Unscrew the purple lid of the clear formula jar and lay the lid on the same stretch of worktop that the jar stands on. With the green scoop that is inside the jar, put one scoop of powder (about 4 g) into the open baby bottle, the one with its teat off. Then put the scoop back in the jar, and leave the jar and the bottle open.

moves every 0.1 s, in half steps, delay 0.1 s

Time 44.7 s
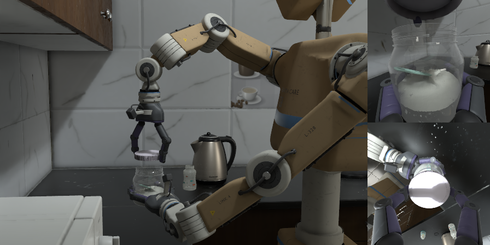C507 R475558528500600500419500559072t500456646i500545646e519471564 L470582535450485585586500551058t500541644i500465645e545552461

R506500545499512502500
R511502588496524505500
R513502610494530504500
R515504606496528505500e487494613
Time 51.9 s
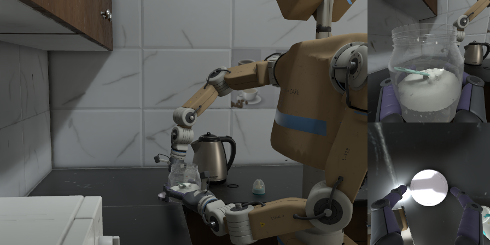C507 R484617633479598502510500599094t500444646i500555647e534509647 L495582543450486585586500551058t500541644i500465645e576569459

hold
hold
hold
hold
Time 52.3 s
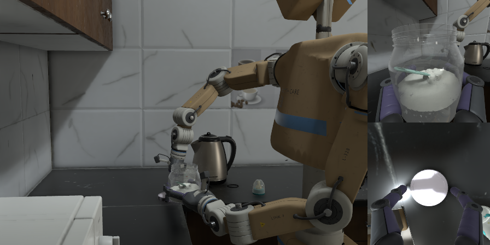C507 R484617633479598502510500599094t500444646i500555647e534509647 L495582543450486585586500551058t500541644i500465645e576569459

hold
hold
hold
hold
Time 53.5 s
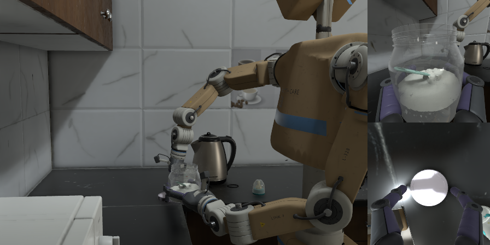C507 R484617633479598502510500599094t500444646i500555647e534509647 L495582543450486585586500551058t500541644i500465645e576569459

hold
hold
hold
hold
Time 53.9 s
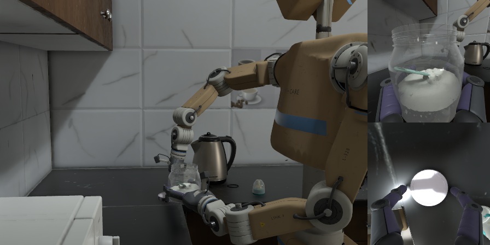C507 R484617633479598502510500599094t500444646i500555647e534509647 L495582543450486585586500551058t500541644i500465645e576569459

hold
hold
hold
hold
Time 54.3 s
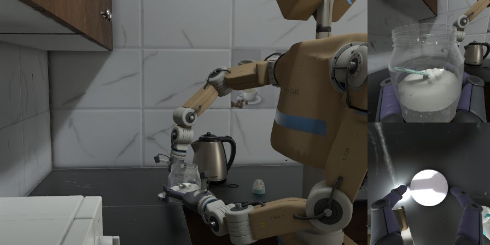C507 R484617633479598502510500599094t500444646i500555647e534509647 L495582543450486585586500551058t500541644i500465645e576569459

hold
hold
R503452499
R503408497
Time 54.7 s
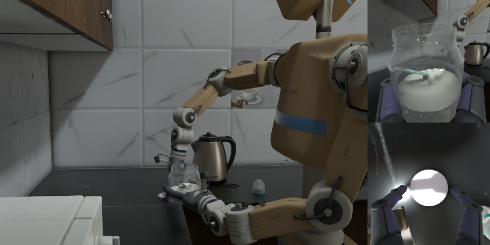C507 R484617633479598502510500599094t500444646i500555647e534509647 L495582543450486585586500551058t500541644i500465645e576569459

R504390484500504500500
R504394467499510497500e503452503 Le496500500
R503404448498516495500e483456487
R502412432498522493500
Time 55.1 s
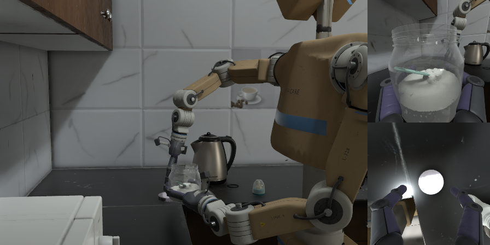C507 R484598630479598502513501599094t500444646i500555647e539499651 L495582543450485585586500551058t500541644i500465645e576569459

R504420422498524493500
R506420419497526492500
R506420417496526494500
R507422415496526494500e457448445
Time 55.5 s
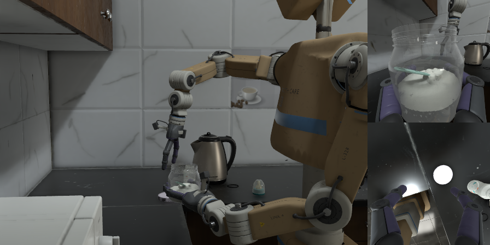C507 R484581616483599503529502596094t500444646i500555647e533491646 L494582543450486585586500551058t500541644i500465645e576569459

R507422415497526492500e461426436
R507422415498526493500e466424431
R508424413498526493500e472428427
R511434410496526494500e477440427
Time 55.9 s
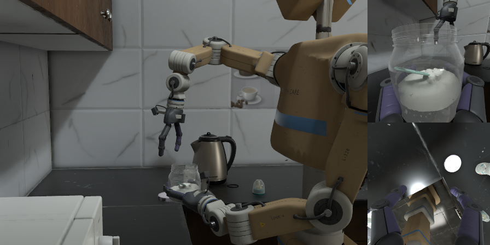C507 R485565599487599504547503588094t500444646i500555647e526478634 L495582543450486585586500551058t500541644i500465645e576570459

R516446403496526494500e479444421
R522462399496524494500e477460420
R525478396496522494500e474480422
R528488395496522494500e474494422
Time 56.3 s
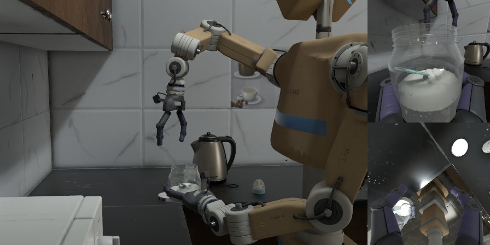C507 R488555579492600504562502578094t500444646i500555647e521466619 L495582543450486585586500551058t500541644i500465645e576569459

R528492393496522494500e478496417
R531492392496522494500e487488411
R531492392497522497500e492488409
R530492394497522497500e493500414
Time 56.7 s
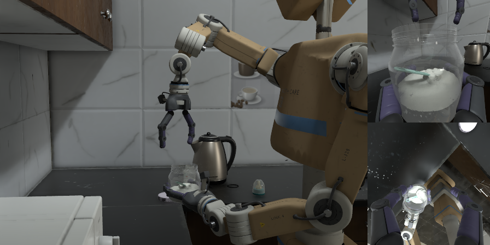C507 R494553555496600502575501566094t500444646i500555647e517463597 L495582543450486585586500551058t500541644i500465645e576569459

R527502401496524494500e492514422
R523510417496526494500e493520435
R514510454497518497500
hold
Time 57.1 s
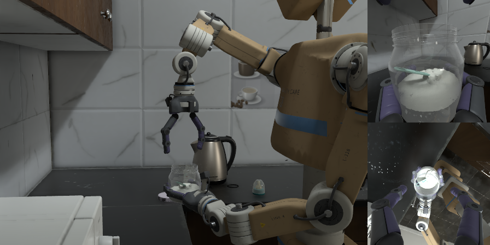C507 R498554537500600501585500553094t500444646i500555647e516465585 L495582543450485585586500551058t500541644i500465645e576570459

R504498501
hold
hold
hold
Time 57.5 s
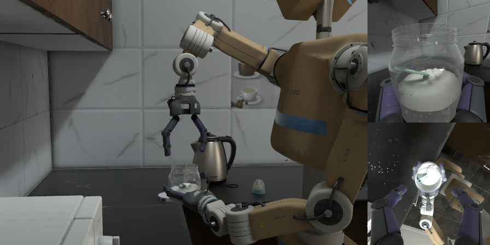C507 R499554535500600500586499551094t500444646i500555647e516466583 L495582543450486585586500551058t500541644i500465645e576570459

R502498501
R501498503
hold
hold
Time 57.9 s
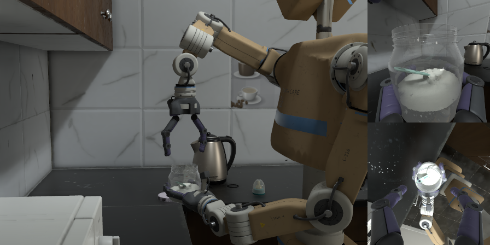C507 R499554535500600500586500551094t500444646i500555647e516466584 L495582543450486585586500551058t500541644i500465645e576570459

hold
hold
hold
hold
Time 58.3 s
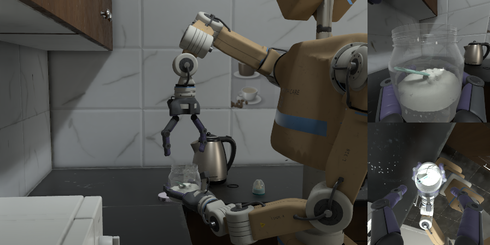C507 R499555535500600500586500551094t500444646i500555647e516466584 L495582543450486585586500551058t500541644i500465645e576570459

hold
hold
hold
hold
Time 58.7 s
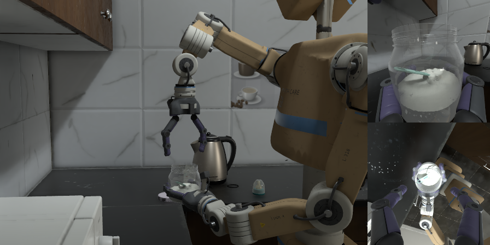C507 R499555535500600500586500551094t500444646i500555647e516466584 L495582543450486585586500551058t500541644i500465645e576570459

hold
hold
hold
hold
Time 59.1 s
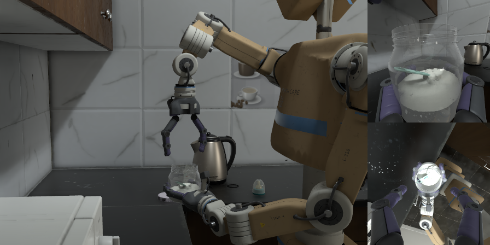C507 R499555535500600500586500551094t500444646i500555647e516466584 L495582543450486585586500551058t500541644i500465645e576570459

hold
hold
hold
hold
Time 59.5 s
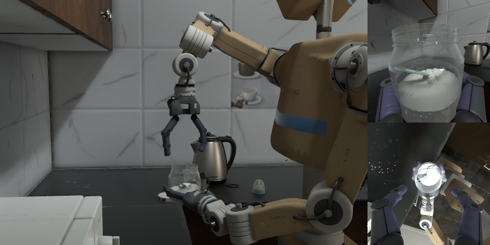C507 R499555535500600500586500551094t500444646i500555647e516466584 L495582543450486585586500551058t500541644i500465645e576570459

hold
hold
hold
hold
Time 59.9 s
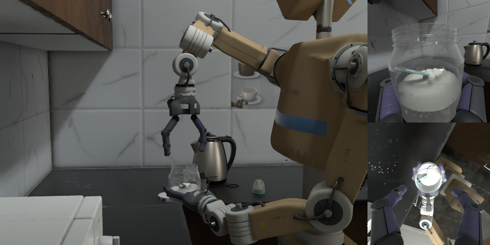C507 R499555535500600500586500551094t500444646i500555647e516466584 L495582543450486585586500551058t500541644i500465645e576570459

hold
hold
hold
hold
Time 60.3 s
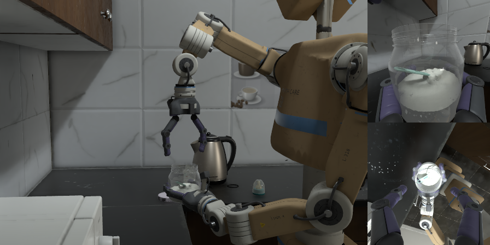C507 R499555535500600500586500551094t500444646i500555647e516466584 L495582543450486585586500551058t500541644i500465645e576570459

hold
hold
hold
hold
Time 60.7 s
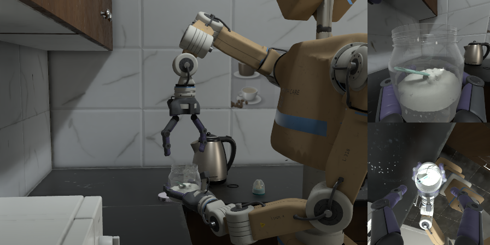C507 R499555535500600500586500551094t500444646i500555647e516466584 L495582543450486585586500551058t500541644i500465645e576570459

hold
hold
hold
hold
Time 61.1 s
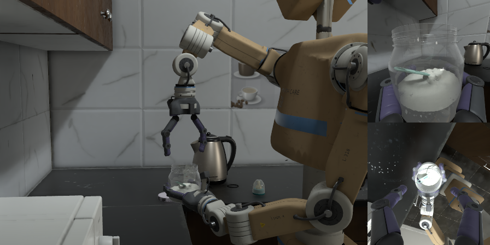C507 R499555535500600500586500551094t500444646i500555647e516466584 L495582543450486585586500551058t500541644i500465645e576570459

hold
hold
hold
hold
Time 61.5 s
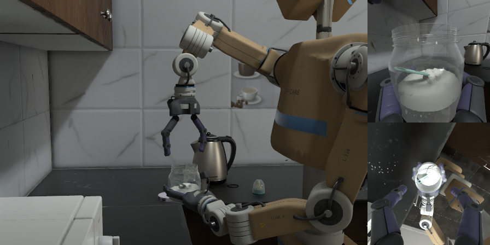C507 R499555535500600500586500551094t500444646i500555647e516466584 L495582543450486585586500551058t500541644i500465645e576570459

hold
hold
hold
hold
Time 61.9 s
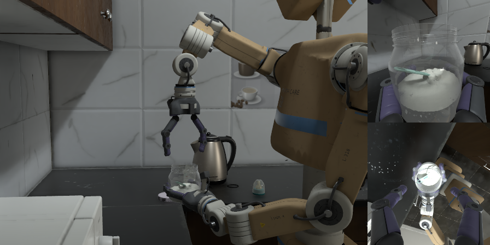C507 R499555535500600500586500551094t500444646i500555647e516466584 L495582543450486585586500551058t500541644i500465645e576570459

hold
hold
hold
hold
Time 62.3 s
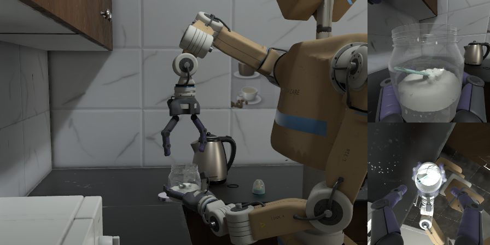C507 R499555535500600500586500551094t500444646i500555647e516466584 L495582543450486585586500551058t500541644i500465645e576570459

hold
Rt500501503i500481500
Ri500465501
Rt500499502i500470502
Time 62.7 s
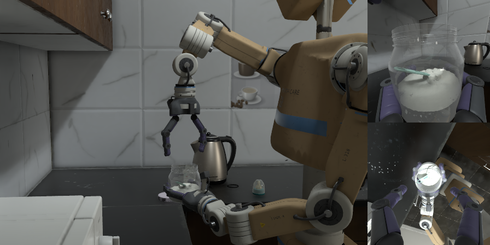C507 R499555535500600500586500551091t500444647i500552647e516466584 L495582543450486585586500551058t500541644i500465645e576570459

Rt500495500i500473500
Rt500493500i500479498
Rt500493500
Rt500494500i500492499
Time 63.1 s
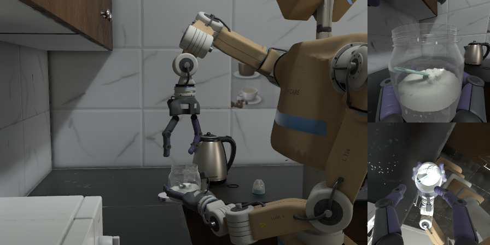C507 R499555535500600500586500551059t500440648i500516648e516466584 L495582543450486585586500551058t500541644i500465645e576570459

Rt500493499
Rt500492499
Rt500492498
Rt500492498
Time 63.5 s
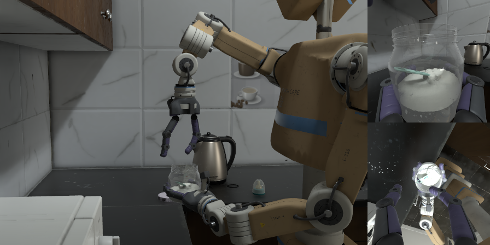C507 R499555535500600500586500551060t500431648i500508647e516466584 L495582543450486585586500551058t500541644i500465645e576570459

Rt500494498
hold
R500506496499508502500
R491528486499532502500
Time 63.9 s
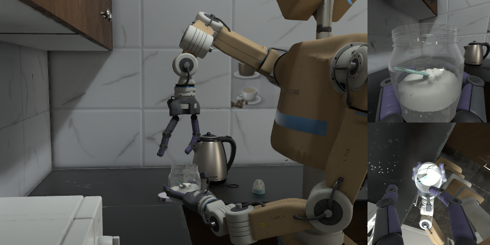C507 R499555535500600500586500551068t500423646i500508647e516466584 L495582543450486585586500551058t500541644i500465645e576570459

R485548477499546497500
R492548482494528487500
R500542489489504479500
R505536493483492476500
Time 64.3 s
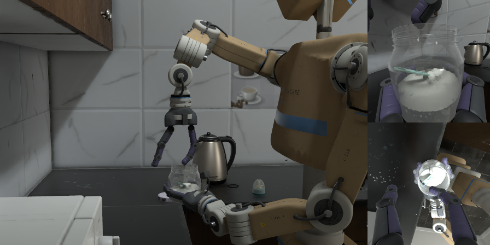C507 R496563532504600499595497530069t500423645i500508647e513474580 L495582543450486585586500551058t500541644i500465645e576570459

R505534493479492477500
R503528493473492481500
R501526492468492483500
R499524491466492483500
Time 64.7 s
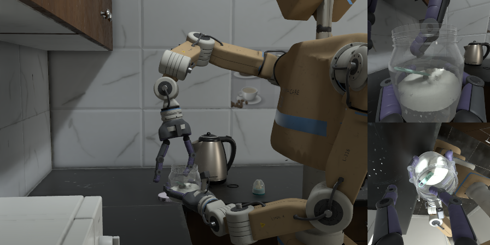C507 R497570530521597485592486537069t500423645i500508647e510482585 L495582543450486585586500551058t500541644i500465645e576570459

R498522493469496486500
R498522493477502493500
R500522494489506500500
R500520496502512507500
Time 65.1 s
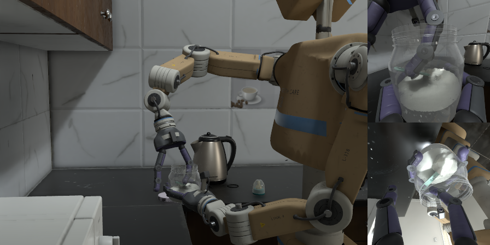C507 R496576528530589466589486543069t500423645i500508647e508491593 L495582543450486585586500551058t500541644i500465645e576570459

R497516497511518511500
R493508502517524513500
R492500503520528514500
R491496507519530512500
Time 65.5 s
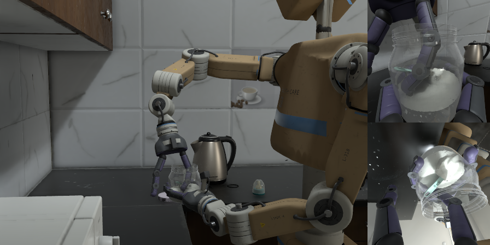C507 R495580528521592468594489531069t500423645i500508647e508493594 L495582543450486585586500551058t500541644i500465645e576570459

R490496509516532508500
R489498511514534508500
R490496509512532507500
R496496505507520503500
